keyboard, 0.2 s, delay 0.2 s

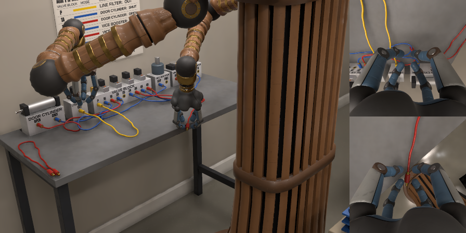R 22 749 1667, 0 95 32, 71 23 -66, 40, tips 0 -30 179, 30 0 179, 0 30 179, -30 0 179. L -402 618 1640, -3 100 3, -4 3 -100, 33, tips 0 26 179, 26 0 179, 0 -27 179, -27 0 179. Base. Camera 766, -2 40 92, 100 4 0

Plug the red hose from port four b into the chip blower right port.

R> s1 x3 thumb 0 2 0 index -3 0 0 middle 0 -3 0 ring 3 0 0
